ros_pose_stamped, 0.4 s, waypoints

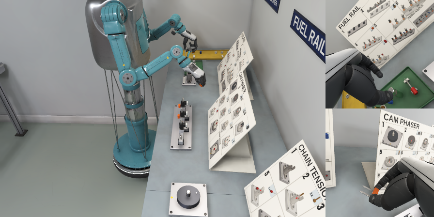R 468 -255 1010, 25 24 -94, 70 -71 0, 5, tips 15 32 124, 16 59 126, 7 45 63. L 400 169 1024, 1 0 -100, -100 1 -1, 22, tips 15 -21 124, 16 -72 125, 7 -44 74. Base. Camera 433 -1444 1704, -13 80 -58, 99 11 -6
right_pose: {position: {x: 0.4680, y: -0.2550, z: 1.0096}, orientation: {x: -0.910, y: -0.375, z: -0.164, w: 0.066}}
right_gripper: {position: 0.0046}
right_thumb: {thumb_x: 0.0154, thumb_y: 0.0324, thumb_z: 0.1241}
right_index: {index_x: 0.0156, index_y: 0.0592, index_z: 0.1257}
right_middle: {middle_x: 0.0067, middle_y: 0.0448, middle_z: 0.0629}
left_pose: {position: {x: 0.4000, y: 0.1692, z: 1.0238}, orientation: {x: -0.704, y: 0.710, z: -0.003, w: 0.002}}
left_gripper: {position: 0.0216}
left_thumb: {thumb_x: 0.0153, thumb_y: -0.0213, thumb_z: 0.1242}
left_index: {index_x: 0.0156, index_y: -0.0719, index_z: 0.1248}
left_middle: {middle_x: 0.0066, middle_y: -0.0439, middle_z: 0.0737}
base: {forward: 0.0000, left: 0.0000, turn_left: 0.000}

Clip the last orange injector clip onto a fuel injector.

right_pose: {position: {x: 0.4005, y: -0.3794, z: 1.0128}, orientation: {x: -0.957, y: -0.228, z: -0.174, w: 0.041}}
right_gripper: {position: 0.0000}
right_thumb: {thumb_x: 0.0162, thumb_y: 0.0456, thumb_z: 0.1200}
right_index: {index_x: 0.0175, index_y: 0.0466, index_z: 0.1207}
right_middle: {middle_x: 0.0067, middle_y: 0.0449, middle_z: 0.0629}
left_pose: {position: {x: 0.4001, y: 0.1694, z: 1.0237}, orientation: {x: -0.704, y: 0.710, z: -0.003, w: 0.002}}
left_gripper: {position: 0.0218}
left_thumb: {thumb_x: 0.0154, thumb_y: -0.0210, thumb_z: 0.1243}
left_middle: {middle_x: 0.0066, middle_y: -0.0433, middle_z: 0.0730}
base: {forward: 0.0002, left: 0.0001, turn_left: 0.001}
